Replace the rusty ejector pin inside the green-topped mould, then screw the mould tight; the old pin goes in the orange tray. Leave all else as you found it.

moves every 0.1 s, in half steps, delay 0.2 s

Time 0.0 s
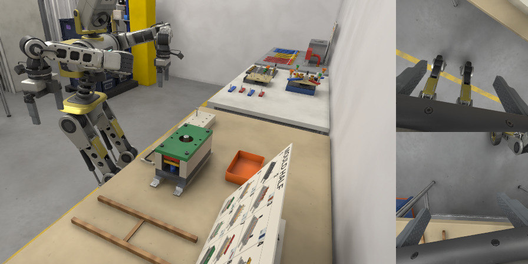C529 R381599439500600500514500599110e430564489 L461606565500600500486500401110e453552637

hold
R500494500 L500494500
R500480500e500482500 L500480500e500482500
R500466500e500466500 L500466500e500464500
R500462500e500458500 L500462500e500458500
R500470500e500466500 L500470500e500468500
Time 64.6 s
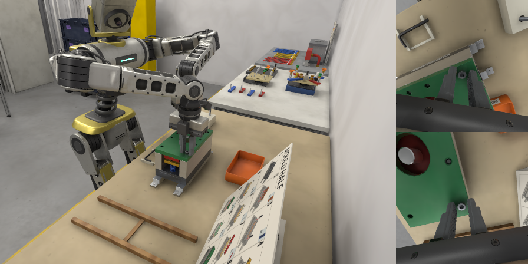C529 R497616420499600500584501445020e429549399 L494616470500600501593500537020e514547538

R500500500499620498500 L499500498500620500500
R500500500500620500500 L500500500500620500500
R500500500500622500500 L500500500500620500500
R500500500500622500500e501482506 L500500500500620500500
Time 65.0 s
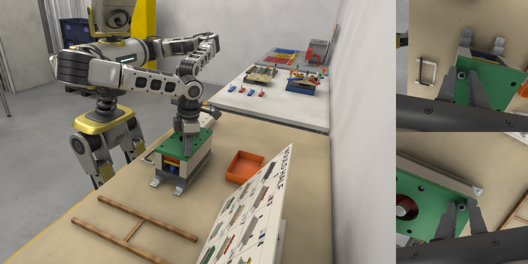C529 R497616420500600500510500401020e429546400 L494616470500600500587500451020e514550538

R500500500500620500500 L500500500500622500500
R500500500500620500500 L500500500500622500500
R500500500500620500500 L500500500500620500500
R500500500500620500500e502482508 L500500500500620500500e500504500
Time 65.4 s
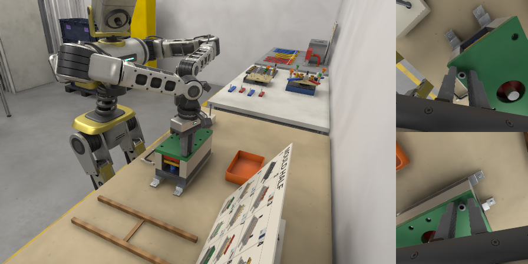C529 R497616420500600500429500430020e430543401 L494616470500600500516500401020e515553538

R500500500500622500500 L500500500502620499500
R500500500500622500500 L500500500502620499500
R500500500500612500480 L500500500500614500480
R500500500500570500500 L500500500500572500500
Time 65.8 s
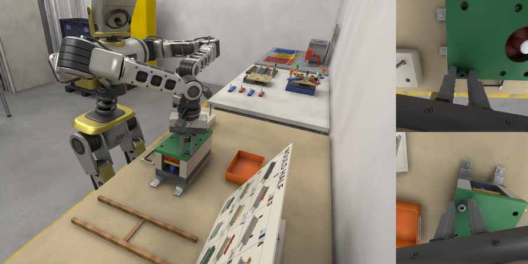C529 R497616420500600500401500512020e430540402 L494616470500600500433500426020e515554539

R500500500500526500500 L500500500500526500500
hold
hold
hold
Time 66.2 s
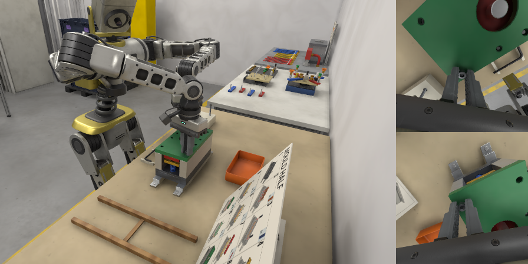C529 R497616420500600500421500562012e430538403 L494616470501600500404500472012e515556539

R500498500500450500500 L500500500500450500500
R500498500500400500500 L500500500500400500500
R500498500500382500500e496512493 L500500500500380500500e498486501
R500498500500380500500 L500500500500380500500
R500498500500380500500 L500500500500380500500
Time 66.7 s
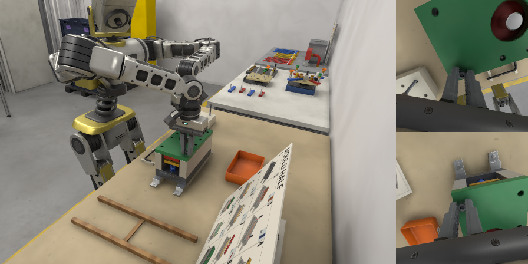C529 R497616420500600500405500530012e430540402 L494616470501600500420500440012e515555539

R500498500500380500500 L500500500500380500500
R500498500500380500500 L500500500500380500500
R500498500500378500500e498508497 L500500500500380500500e498486501
R498498501500378500500 L500500500500378500500
